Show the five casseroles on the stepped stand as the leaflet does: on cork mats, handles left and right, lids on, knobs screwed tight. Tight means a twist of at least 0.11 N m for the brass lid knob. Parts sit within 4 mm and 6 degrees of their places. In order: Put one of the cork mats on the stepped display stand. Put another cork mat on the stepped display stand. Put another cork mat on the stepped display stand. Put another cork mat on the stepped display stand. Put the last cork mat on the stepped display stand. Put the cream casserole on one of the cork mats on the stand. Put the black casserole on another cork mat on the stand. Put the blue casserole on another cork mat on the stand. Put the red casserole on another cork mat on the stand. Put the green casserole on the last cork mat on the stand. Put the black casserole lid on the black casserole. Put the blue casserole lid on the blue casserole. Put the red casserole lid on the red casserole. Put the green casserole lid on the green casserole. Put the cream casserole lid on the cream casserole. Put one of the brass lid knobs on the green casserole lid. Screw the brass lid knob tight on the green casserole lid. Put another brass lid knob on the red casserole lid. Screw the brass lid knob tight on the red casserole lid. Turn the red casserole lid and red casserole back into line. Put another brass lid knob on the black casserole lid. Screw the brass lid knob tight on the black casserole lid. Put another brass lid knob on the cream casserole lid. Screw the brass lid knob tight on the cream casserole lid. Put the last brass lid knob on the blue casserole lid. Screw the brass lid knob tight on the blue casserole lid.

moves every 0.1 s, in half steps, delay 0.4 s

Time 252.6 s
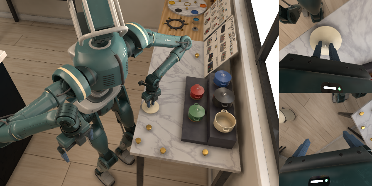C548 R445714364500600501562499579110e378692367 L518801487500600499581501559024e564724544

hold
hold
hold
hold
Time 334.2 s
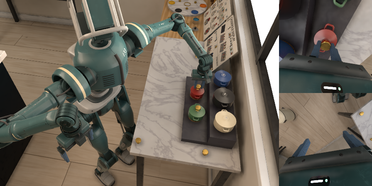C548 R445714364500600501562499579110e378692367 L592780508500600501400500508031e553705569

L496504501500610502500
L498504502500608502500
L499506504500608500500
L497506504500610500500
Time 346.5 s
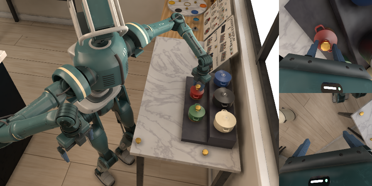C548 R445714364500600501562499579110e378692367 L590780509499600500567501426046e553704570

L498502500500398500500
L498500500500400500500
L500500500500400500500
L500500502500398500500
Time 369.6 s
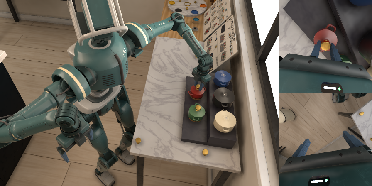C548 R445714364500600501562499579110e378692367 L591780509499600500557500418031e553704570

hold
hold
L500508502500502500540
L500504502500502500540
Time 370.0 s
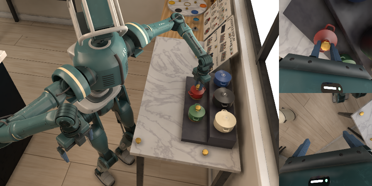C548 R445714364500600501562499579110e378692367 L591780509500600500550500413031e553704570

L500500500500502500540
L500494500500502500540
L500494500500504500540
L500496500500508500540
L500498500500514500539
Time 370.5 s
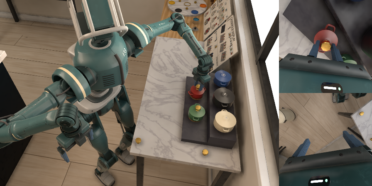C548 R445714364500600501562499579110e378692367 L591781509499600500549500413042e553704570

L500498500500520500500
L500500500500524500500
L500502500500526500500
L500504498500524500500
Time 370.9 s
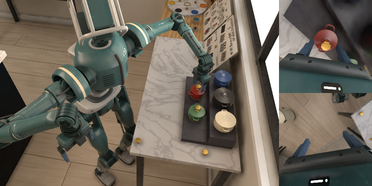C548 R445714364500600501562499579110e378692367 L591780509499600500545500411078e553704570

L500506498500518500500e505494497
L500508500500512500500
L500508500500506500500
L498510500
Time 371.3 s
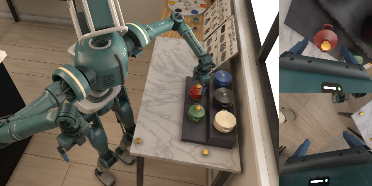C548 R445714364500600501562499579110e378692367 L591780510499600500529500404108e553704570

L498506500
hold
L500502500
hold
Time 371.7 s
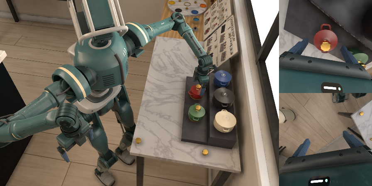C548 R445714364500600501562499579110e378692367 L591782509499600500519500402108e554703569

L500500500500502500500
hold
hold
L502506500500500500492
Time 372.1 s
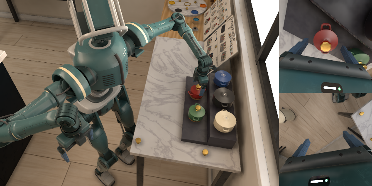C548 R445714364500600501562499579110e378692367 L591782509499600500519501402108e554704569

L502512500
L500518498
L500518498
L500520500
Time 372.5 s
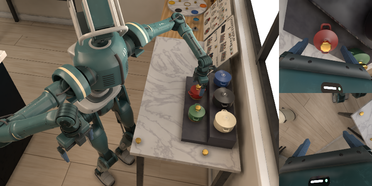C548 R445714364500600501562499579110e378692367 L591782509499600500519501402108e554704569

L500518502
L500512502
L500506500
hold
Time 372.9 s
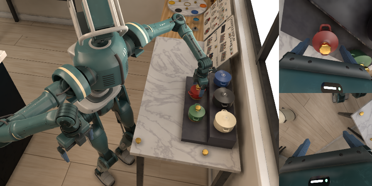C548 R445714364500600501562499579110e378692367 L591786509499600500519501402100e554705568

hold
hold
L500500500500500500493
hold
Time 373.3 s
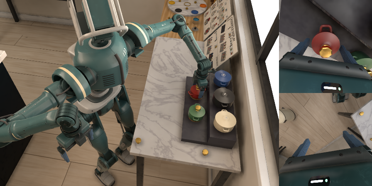C548 R445714364500600501562499579110e378692367 L591788509499600501519501402100e555705568

L500500500500500500493
hold
L500500500500500500493
hold
L500500500500500500493
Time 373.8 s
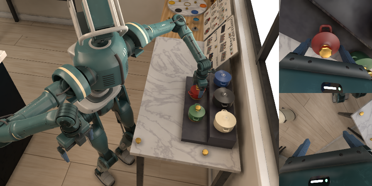C548 R445714364500600501562499579110e378692367 L591789509499600501519501402093e555705568

hold
L500500500500500500493
hold
hold
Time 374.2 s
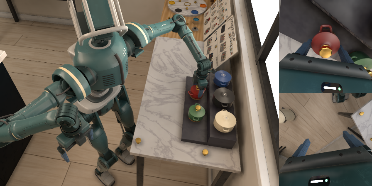C548 R445714364500600501562499579110e378692367 L591789509499600501519501402084e555705568

L500500500500494500500
L500500500500486500500
L500500500500480500500
L500500500500474500500
L500500500500470500500
L500500500500466500500
L500500500500464500500
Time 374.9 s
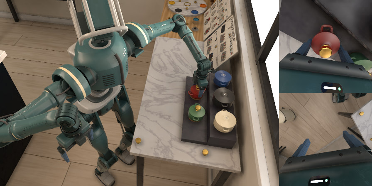C548 R445714364500600501562499579110e378692367 L591789509499600500525501403084e555705568

L500500500500464500500
L500500500500464500500
L500500500500464500500
L500502500500464500500
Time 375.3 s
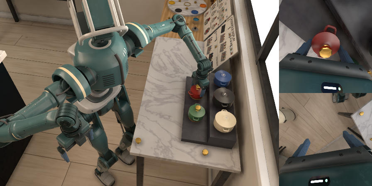C548 R445714364500600501562499579110e378692367 L591789509499600500547501412084e555705568

L500502500500466500500
L500502500500464500500
L500502500500464500500
L500502500500468500500
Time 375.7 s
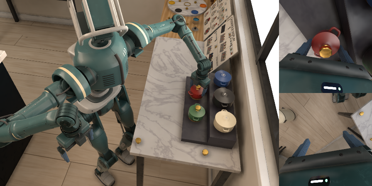C548 R445714364500600501562499579110e378692367 L590789509499600500570501428084e555706568

L500502500500472500500
L500500500500478500500
L500500500500484500500
L500500500500490500500
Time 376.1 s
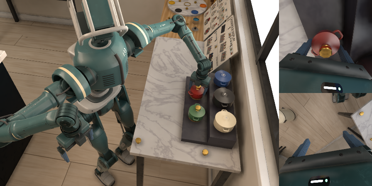C548 R445714364500600501562499579110e378692367 L591789509499600500586501449084e555706568

hold
hold
L500502500500492500500
L500502500500484500500
